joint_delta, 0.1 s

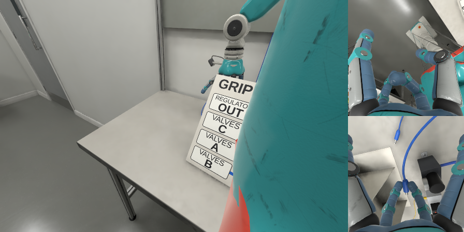R joints 25 108 -73 106 102 -46 153, 214 -598 169, -10 3 -99, -88 -47 8, 95, tips 0 -95 109, 95 0 109, 0 13 124, -17 0 128. L joints 113 32 -58 73 -69 115 -16, 415 47 605, 0 0 -100, 0 -100 0, 50, tips 0 32 123, 73 0 123, 0 -32 123, 17 0 79. Torso joints 661. Base. Head -57 35. Camera 123 -74 412, 44 -69 -58, -84 -54 0

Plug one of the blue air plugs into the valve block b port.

R500500500500500500500497t500499499i500500501m500497499r507500498 L500500500500500500500499t500500500m500500500r500500500 B500500500
